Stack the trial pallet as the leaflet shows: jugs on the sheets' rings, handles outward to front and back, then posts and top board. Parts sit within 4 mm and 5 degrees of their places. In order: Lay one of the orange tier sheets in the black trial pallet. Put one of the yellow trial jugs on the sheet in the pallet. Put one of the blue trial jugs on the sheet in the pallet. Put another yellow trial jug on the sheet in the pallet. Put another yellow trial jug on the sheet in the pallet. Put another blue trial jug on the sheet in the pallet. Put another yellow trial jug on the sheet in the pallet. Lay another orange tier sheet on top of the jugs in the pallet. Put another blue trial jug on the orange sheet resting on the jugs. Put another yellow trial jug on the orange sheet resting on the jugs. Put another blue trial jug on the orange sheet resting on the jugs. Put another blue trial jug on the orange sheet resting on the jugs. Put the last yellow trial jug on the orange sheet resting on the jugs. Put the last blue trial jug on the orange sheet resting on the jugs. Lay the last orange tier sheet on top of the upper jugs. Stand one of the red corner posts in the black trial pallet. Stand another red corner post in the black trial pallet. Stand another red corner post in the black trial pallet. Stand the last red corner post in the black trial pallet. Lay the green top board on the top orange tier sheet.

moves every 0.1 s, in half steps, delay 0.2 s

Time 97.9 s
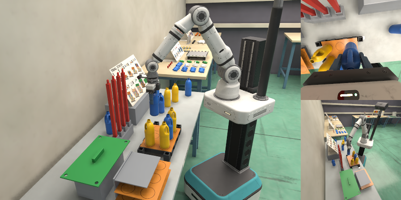C525 R494656563501600500535499594054e559532574

R490566446
R494570468
R498564486
R500554496
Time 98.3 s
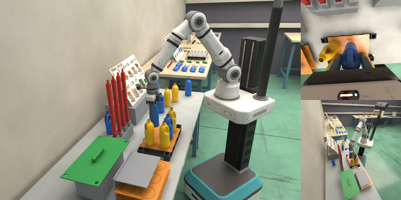C525 R493666547501600500533500594054e552538565

R500540500
R500526500
R500512500
hold
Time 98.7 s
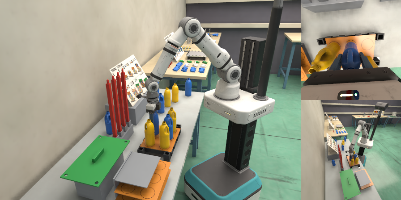C525 R493678545501600500533500594054e545545562

hold
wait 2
R500502500
R500504502
R500506502
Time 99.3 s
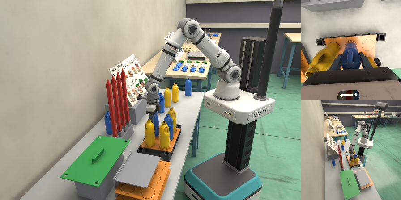C525 R493680545500600500533500594054e544546562

R500506500
R500506500
R498504500500500500516
hold
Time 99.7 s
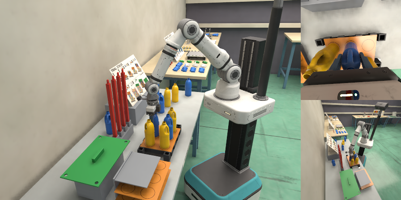C525 R493681545501600500533500594054e544546562

R500500500
hold
hold
hold
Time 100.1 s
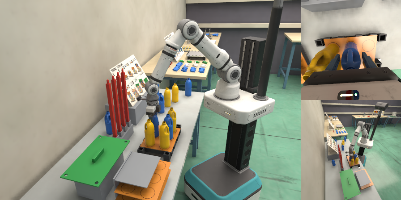C525 R492681546501600500533500594070e543547562

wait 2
R500488500
R500476500
R500456502
R500440504
R500420504
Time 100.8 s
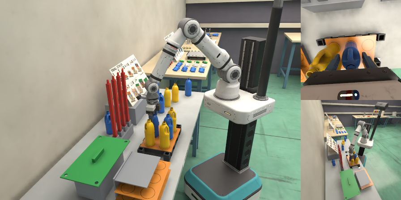C525 R492677546501600500533500594070e546544562

R502412510
R512424534500508500500
R522446564500516500510
R530466586500522500500
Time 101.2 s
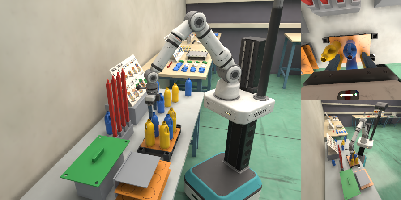C525 R493662547500600500534500594070e553537565

R534480596502526500500
R536494600502528500500
R536502602500530500500
R538506604500530498500
